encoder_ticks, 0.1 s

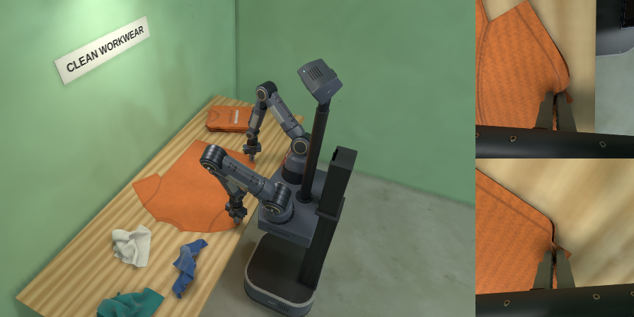R joints 1 48 -23 114 -10 14 43, 389 -295 814, 0 0 -100, -77 -64 0, 5. L joints 1 51 -3 139 -121 20 19, 271 184 814, 0 0 -100, -98 19 0, 4. Torso joints 580. Base. Camera -171 1073 2184, 32 -66 -68, -90 -43 -1
2064,2598,1787,3347,1938,2210,2537,5,2060,2627,2010,3627,668,2280,2262,4,580,0,0,2048

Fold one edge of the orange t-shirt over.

2066,2606,1791,3340,1938,2209,2535,0,2059,2633,2008,3618,670,2278,2259,7,580,0,0,2048
